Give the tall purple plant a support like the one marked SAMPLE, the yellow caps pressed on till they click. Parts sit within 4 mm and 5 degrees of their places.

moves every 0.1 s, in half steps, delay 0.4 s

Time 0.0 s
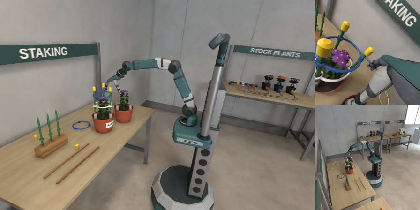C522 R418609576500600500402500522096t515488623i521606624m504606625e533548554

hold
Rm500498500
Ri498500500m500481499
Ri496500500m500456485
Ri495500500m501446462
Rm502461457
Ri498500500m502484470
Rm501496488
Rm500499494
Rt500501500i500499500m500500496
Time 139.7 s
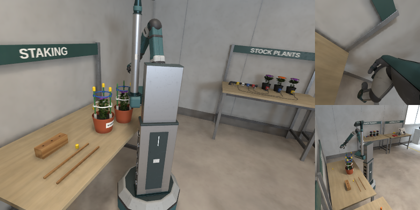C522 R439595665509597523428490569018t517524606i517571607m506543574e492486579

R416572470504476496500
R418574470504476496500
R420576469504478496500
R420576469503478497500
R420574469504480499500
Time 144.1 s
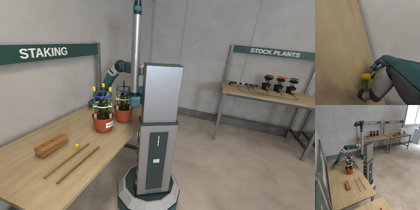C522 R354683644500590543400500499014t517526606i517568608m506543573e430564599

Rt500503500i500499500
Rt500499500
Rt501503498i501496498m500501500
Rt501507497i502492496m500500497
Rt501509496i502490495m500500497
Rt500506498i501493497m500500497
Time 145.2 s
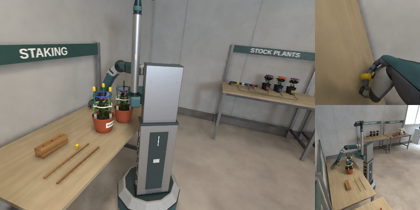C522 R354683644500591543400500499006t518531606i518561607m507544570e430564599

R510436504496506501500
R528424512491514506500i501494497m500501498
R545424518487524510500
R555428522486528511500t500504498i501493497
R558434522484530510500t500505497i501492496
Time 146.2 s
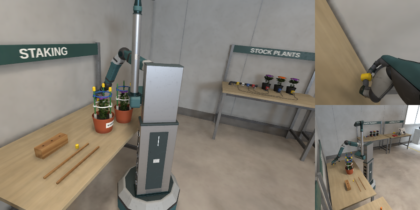C522 R367659648499595530403492524006t518532606i518561608m507545563e437539601

R558442522484530512500
R558442522486530514500
R558442525486530514500
R559442524486530514500
R559444521486530514500
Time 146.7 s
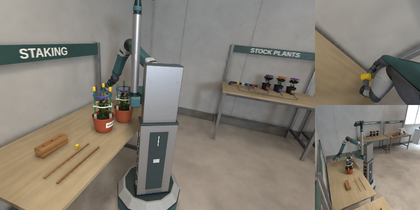C522 R382643653494598517416486552006t518532606i518561608m507545563e447522603

R559444521486530514500
R558444522488530514500
R558444522488530514500
R559444521487530515500
R559444521487530515500
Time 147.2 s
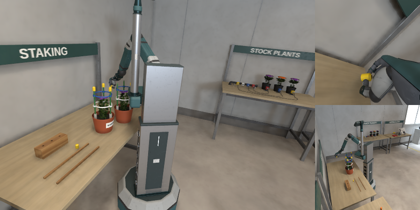C522 R397628658484598507436484575006t518532606i518561608m507545563e460509601

R558444519490530515500
R558446519490530515500
R558446519488530517500
R558446519488530517500
R558446519491530517500
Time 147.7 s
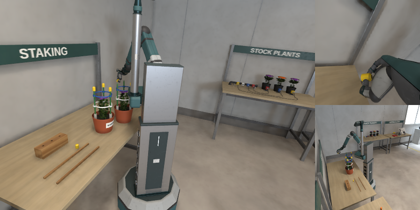C522 R412612663471596503463486592006t518532606i518561608m507545563e473498596

R558446519491530517500
R559446518491530517500
R558446516491530517500
R555448516491530517500
R545458515494524514500
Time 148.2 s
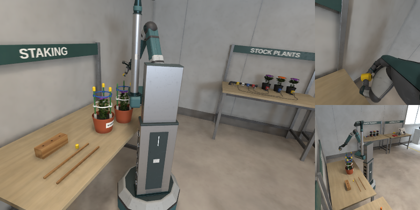C522 R425599667458590504489491599006t518532606i518561608m507545563e485490588

R534470512496518510500t500506497i502491495
R518484507t500505498
R508494503t500502499i501494497m500501499
hold
R501500501
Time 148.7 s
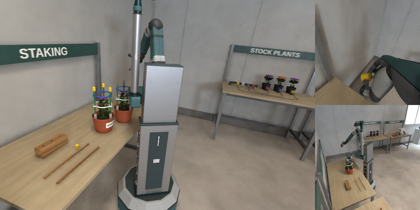C522 R439584672445583511518499598006t518532606i518561608m507545563e494485578

hold
hold
B501500504
B503500513
B507500527
B510500541
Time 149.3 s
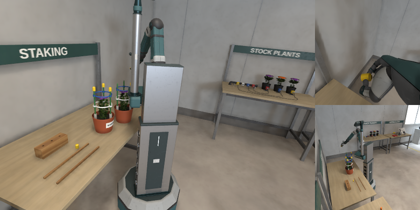C522 R441583672444582512521500598007t518532606i518561608m507546562e496485576

R497500500 B513501553
B515501563
R499500499 B516501569
B517501572
B518501574
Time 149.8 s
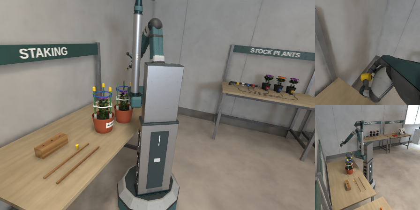C522 R433582670444582509515500599007t518532606i518561608m507546562e493485578

B518501573
B517501569
B515501561
B512501551
B509501538
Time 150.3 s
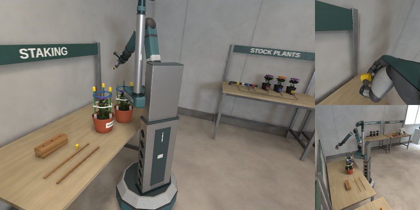C522 R398583654444582493488500599007t518532606i518561608m507546562e481485581

B506500524
R501500501 B503500510
R503500503 B501500503
B500500502
B501500503
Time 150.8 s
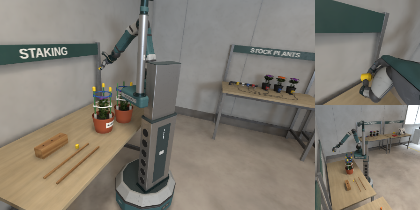C522 R376583636446582482468500595007t518532606i518561608m507546562e471485582

B501500505
B502500508
B502500510
B502500510
B503500511
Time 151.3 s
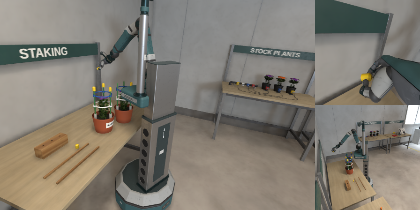C522 R372583633447582480465500594007t518532606i518561608m507546562e470485582

B503500513
B503500514
B504500515
B504500516
B504500517
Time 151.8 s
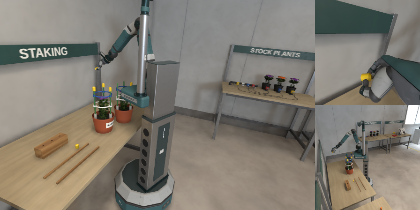C522 R369583630448582478462500592007t518532606i518561608m507546562e469485582

B504500517
B504500518
B504500518
B505500518
B505500517
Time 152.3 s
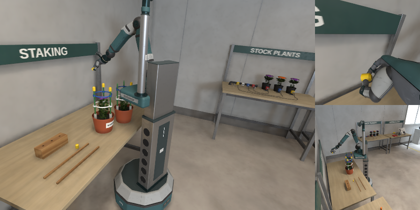C522 R364583624449582475456500590007t518532606i518561608m507546562e466485581

B504500517
B504500517
B504500516
B504500515
R500500500499500501500 B503500514
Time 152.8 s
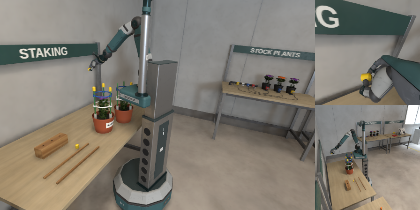C522 R358583616451582472450500587007t518532606i518561608m507546562e463485581

B503500514
B503500512
R500500500500500500500 B503500511
R499500501 B502500509
B502500508
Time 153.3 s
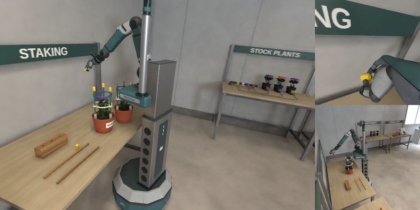C522 R354583610452582469446500584007t518532606i518561608m507546562e460485580

B501500506
B501500504
B501500502
hold
B500500501
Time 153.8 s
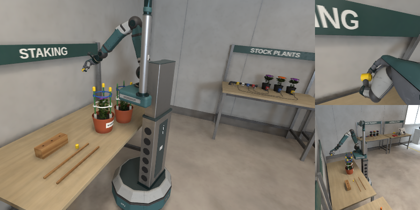C522 R351583604453582467442500582007t518532606i518561608m507546562e458485579

hold
B500500501
B500500502
B501500503
B501500504
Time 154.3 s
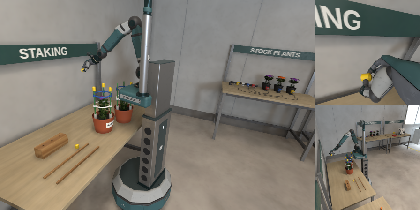C522 R350583603454582467442500581007t518532606i518561608m507546562e458485579

B501500504
B501500504
B501500505
B501500506
B502500506
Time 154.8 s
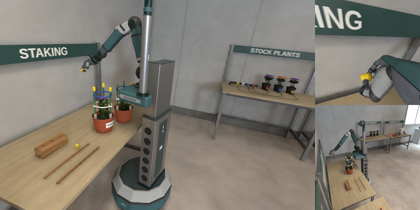C522 R350583602454582466441500581007t518532606i518561608m507546562e458485579

B502500506
B502500507
B502500508
B502500508
B501500508
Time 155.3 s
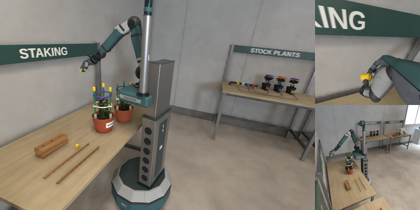C522 R348583600455582465440500580007t518532606i518561608m507546562e457485579

B502500508
B502500508
B502500508
B502500509
B502500509
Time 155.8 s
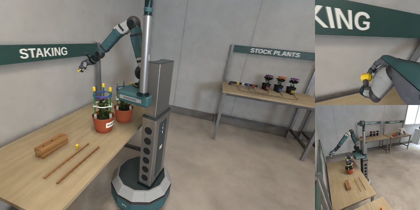C522 R347583597455582464438500578007t518532606i518561608m507546562e456485578

B502500509
B502500509
B502500509
B502500509
B503500509
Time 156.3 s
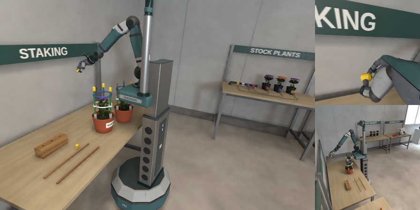C522 R345583592457582463435500576007t518532606i518561608m507546562e454485578

B503500509
B502500509
B502500508
B502500508
B502500508
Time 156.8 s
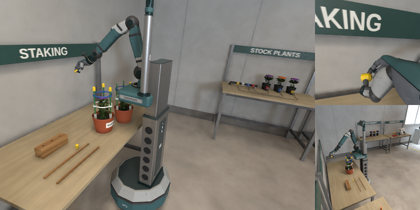C522 R343582588458582461432500574007t518532606i518561608m507546562e453485577

B502500508
B502500507
B501500507
B501500506
B501500506
